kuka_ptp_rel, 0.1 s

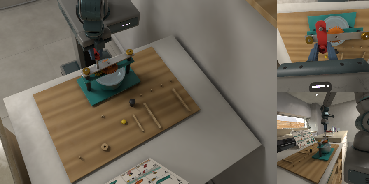R joints -15 8 -39 126 7 48 148, 400 -135 252, 0 0 -100, -6 100 0, 23. Torso joints 579. Base. Camera 927 -333 954, -38 33 -87, 50 86 11

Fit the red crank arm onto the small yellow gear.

PTP_REL {A1 0.09, A2 0.20, A3 0.04, A4 0.14, A5 0.20, A6 -0.29, A7 -0.19}
GRIP(0.4)
